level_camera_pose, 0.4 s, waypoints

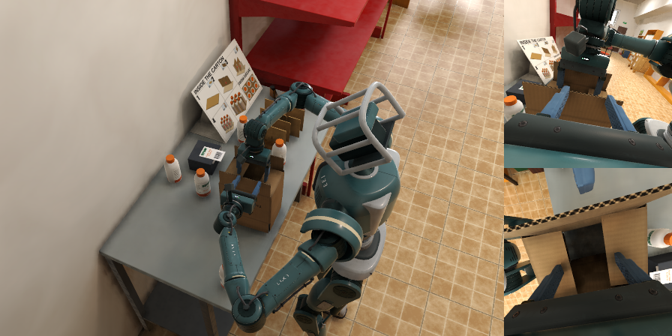R -13 1328 1043, -6 99 -14, -94 0 35, 94. L -27 1257 951, 34 20 92, 94 0 -35, 66. Base. Camera 2432, -1 78 63, 100 1 0
R497832511494599486406500535094 L493814488534520592594500465066 B500500500

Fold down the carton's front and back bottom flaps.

L495813491534521592594500465066
